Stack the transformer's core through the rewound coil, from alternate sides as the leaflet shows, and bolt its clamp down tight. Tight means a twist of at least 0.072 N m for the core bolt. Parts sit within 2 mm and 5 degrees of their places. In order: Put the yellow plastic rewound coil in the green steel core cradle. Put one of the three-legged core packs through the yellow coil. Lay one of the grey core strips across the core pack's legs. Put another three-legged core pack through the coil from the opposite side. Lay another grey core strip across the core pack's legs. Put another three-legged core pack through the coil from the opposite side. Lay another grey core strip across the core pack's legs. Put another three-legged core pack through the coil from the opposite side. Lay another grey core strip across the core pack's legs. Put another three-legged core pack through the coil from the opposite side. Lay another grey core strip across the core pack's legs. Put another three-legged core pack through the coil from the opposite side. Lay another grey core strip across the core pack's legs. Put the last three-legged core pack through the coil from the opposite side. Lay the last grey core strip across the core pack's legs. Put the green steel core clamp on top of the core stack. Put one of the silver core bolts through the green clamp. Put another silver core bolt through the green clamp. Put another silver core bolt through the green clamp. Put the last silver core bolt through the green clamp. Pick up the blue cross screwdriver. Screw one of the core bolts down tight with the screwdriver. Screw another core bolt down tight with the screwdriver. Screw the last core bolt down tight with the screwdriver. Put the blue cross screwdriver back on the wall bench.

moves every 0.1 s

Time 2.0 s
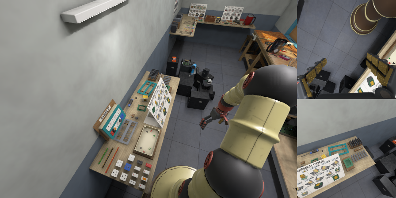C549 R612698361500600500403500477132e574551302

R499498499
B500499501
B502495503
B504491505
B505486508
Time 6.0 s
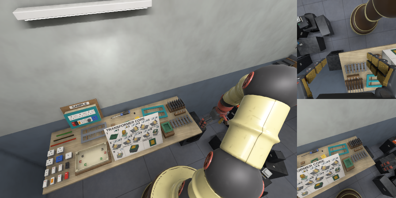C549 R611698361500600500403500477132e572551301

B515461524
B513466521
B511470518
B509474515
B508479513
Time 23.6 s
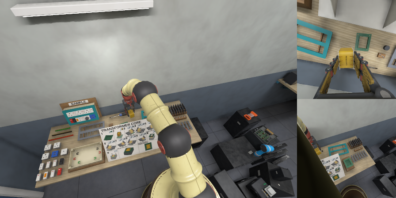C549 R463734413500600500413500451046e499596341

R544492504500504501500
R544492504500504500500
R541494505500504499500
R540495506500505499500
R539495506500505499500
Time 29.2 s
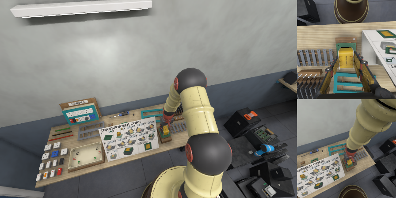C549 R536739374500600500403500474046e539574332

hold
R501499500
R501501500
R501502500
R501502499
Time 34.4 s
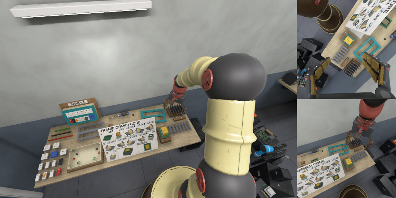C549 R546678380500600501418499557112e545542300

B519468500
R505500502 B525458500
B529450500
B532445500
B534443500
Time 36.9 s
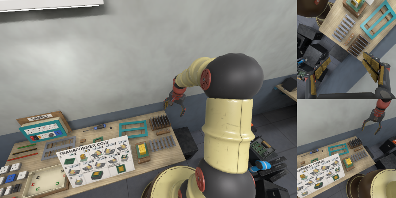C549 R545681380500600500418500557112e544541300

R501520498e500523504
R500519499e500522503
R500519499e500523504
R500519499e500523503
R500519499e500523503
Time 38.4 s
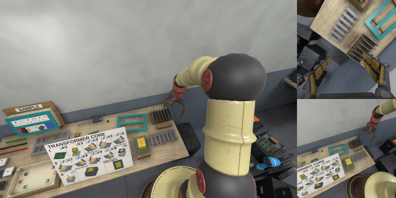C549 R545678380500600501418500557112e544542299

hold
R502503503496502505503
R503507507493504510500
R505510510491505513500
R505510509491506514500
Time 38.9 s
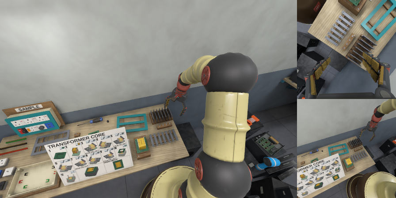C549 R546682383486599491422495562112e548546307

R504509508491506514503
R503508508491505513497
R503508509491505513500
R504509509492506513500
R504510509492506513500
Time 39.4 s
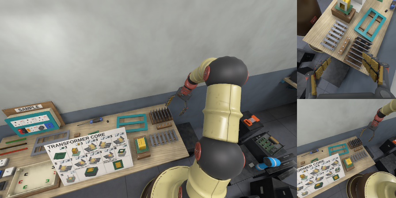C549 R548687388462590478430488571110e557557322

R503509508491506513500
R502508508491506513500
R502508508491505513500
R502508508491505513500
R502509508491506513500
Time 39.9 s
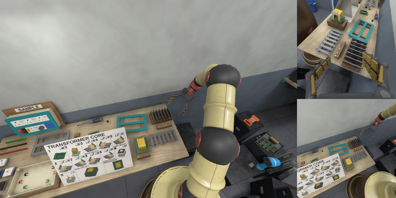C549 R549692393440574469441486579110e567572335

R503509509492506513500
R503509509492506513500
R503508509491506513500
R502509508491506513500
R502509508491506513500
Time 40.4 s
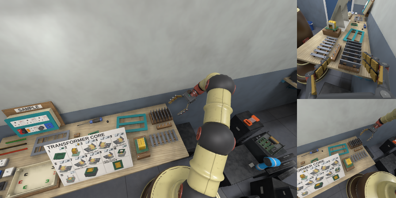C549 R551697398422553466452486587110e576591345

R502509506491505514496
R502511505491506514500
R500513505491506513500
R498514504491506513506
R497515502491506513500
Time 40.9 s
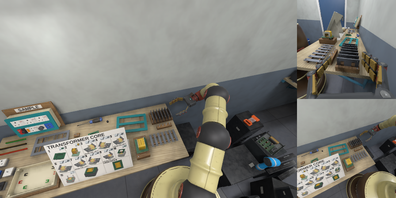C549 R552704401409527467464491593106e584612351

R498516500491506513500
R498517500491506513500
R497517500491506513500
R497516500491505513500
R498509499494504508500
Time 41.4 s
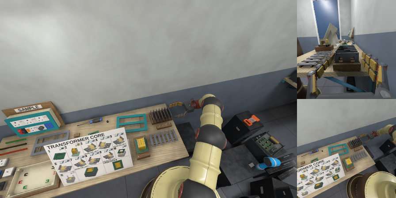C549 R551713402404501473473500596106e588635353

R499503498498502503500
hold
hold
hold
hold
R499498500
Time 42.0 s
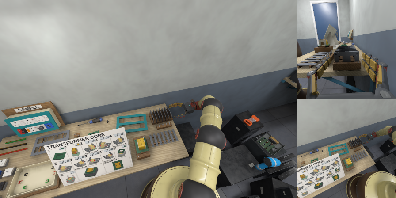C549 R551714402403500474474500597106e588637353

R498498500
hold
hold
hold
R495498497500500500497
R490498496
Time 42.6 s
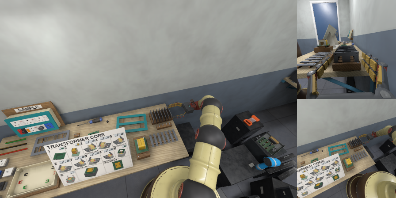C549 R549714402403500474474500597106e588637353

R486498495
R487498495
R492498497
hold
hold
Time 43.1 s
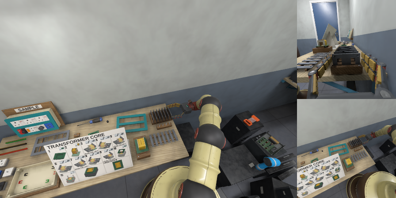C549 R546714401403500474474500597103e586635354

hold
hold
hold
hold
R499498498500500500489
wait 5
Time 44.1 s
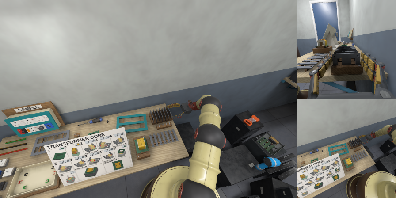C549 R546714401403500474474500597096e586635354

hold
hold
R499499499500500500495
hold
hold
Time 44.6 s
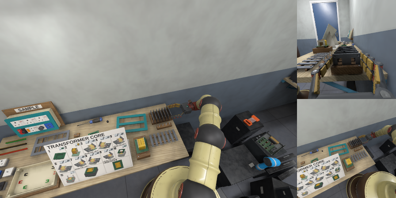C549 R546714401403500474474500597095e586635354

R499492499
R499485498
R499480498
R499479497
R500478495
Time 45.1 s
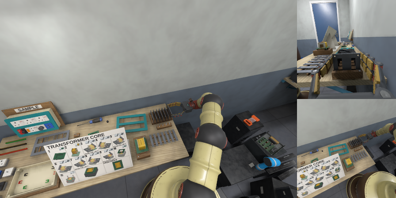C549 R546707400403500474474500597095e585628353

R501476493
R502475492
R502474492
R502475492
R502476491
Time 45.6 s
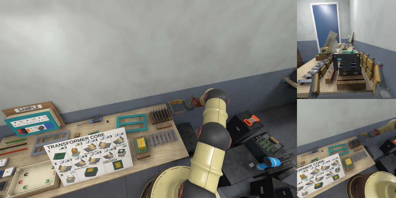C549 R547696397403500475475500597095e586616351

R501484494
hold
hold
hold
R490495486501500497500
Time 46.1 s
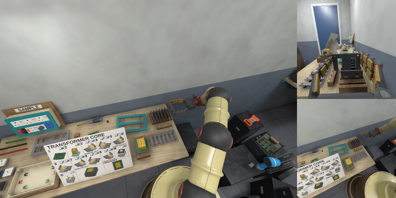C549 R547692396403500474474500597095e586613350

R479491473502500493500
R473488466503500491500
R473488467503500490500
R474490468503499491500
R475490468503499491500
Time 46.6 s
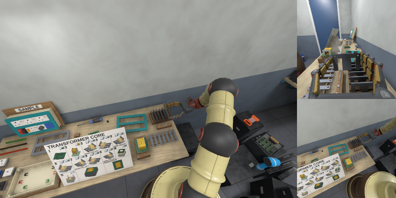C549 R535688381404514475475499597095e579592343

R475490467502499491500
R474489467502499491500
R474490467503499491500
R474490468503500491500
R474490469502500491500
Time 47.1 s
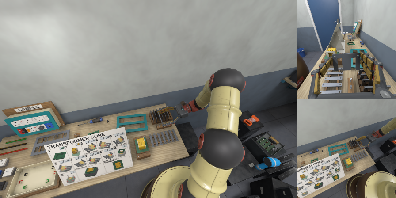C549 R522684365407530477475499597095e570572331

R474490469502500491500
R473490470502499491500
R473491470502499492500
R472494469502499493500
R471497469502500493500
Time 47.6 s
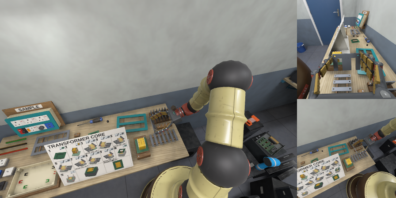C549 R508680350413544477475499597095e558557318

R470497470502500493500
R470497470502500494500
R470497471502500494500
R470498473502500494500
R469498475502500494500
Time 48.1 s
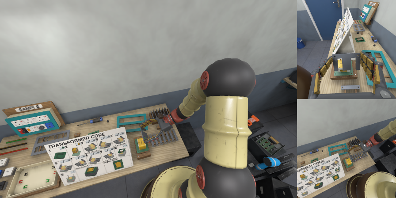C549 R493680335419555480475499597095e547548305

R468499476501500494500
R466500480501500494500
R467502486501500496500
R479501493501500498500
R493499497
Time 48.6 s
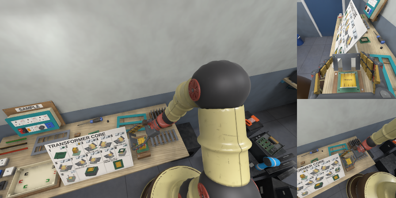C549 R477681327425563480474499597095e537544296

hold
R502498500
hold
hold
hold
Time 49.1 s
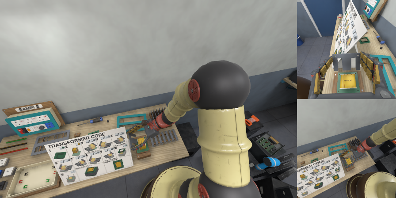C549 R476681327425563481475499597095e537544296

R502498500
hold
hold
hold
R501503499500500499500
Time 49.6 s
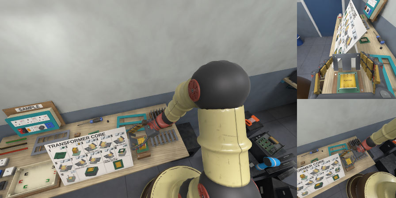C549 R477681327425563481475499597095e537544296

R501508499501499498500
R501510499501499498500
R502509500501500497500
R502509500
R501509499500500497500
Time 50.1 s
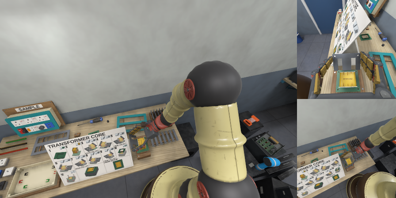C549 R477687327427566481474500597095e536546299

R501510499500500497500
R501510499501500497500
R501511499502500497500
R501511499501500497500
R501511499501500497500
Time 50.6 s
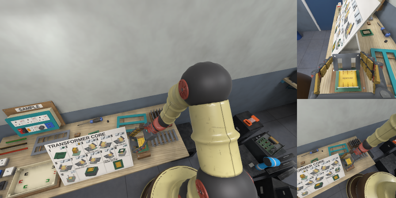C549 R477694327431570481474500596095e533548302

R500510500501500497500
R500506500
hold
hold
hold
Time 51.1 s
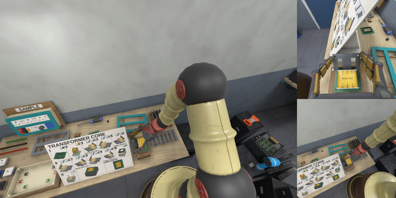C549 R476697327433572482474500596095e532549303

hold
hold
R502498499
hold
R502497499
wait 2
